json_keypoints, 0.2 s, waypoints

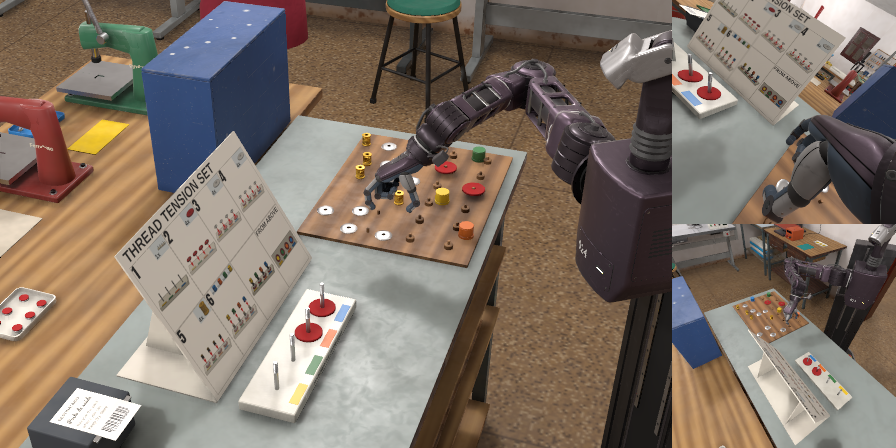R 368 -333 110, 9 19 -98, 93 -37 1, 39, tips 13 4 97, 13 75 97, 6 36 62, -8 34 55, -18 32 49. Base. Camera 834 1130 1127, -19 -80 -57, -97 25 -2
{"arm": {"points": [358.1, -356.2, 227.2, 341.3, -322.4, 109.6, 395.6, -344.2, 110.2], "thumb": [12.9, 4.4, 96.8], "index": [13.0, 74.8, 97.5], "middle": [5.6, 36.3, 61.8], "ring": [-8.2, 33.6, 55.4], "little": [-18.2, 32.5, 49.5]}, "base": [0.0, 0.0, 0.000]}

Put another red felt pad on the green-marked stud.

{"arm": {"points": [271.1, -419.1, 219.6, 256.4, -383.9, 102.1, 308.7, -410.6, 102.3], "thumb": [12.9, 4.2, 96.7], "middle": [5.6, 36.3, 61.9], "ring": [-8.2, 33.5, 54.8], "little": [-18.1, 32.8, 49.1]}, "base": [0.1, 0.2, -0.001]}
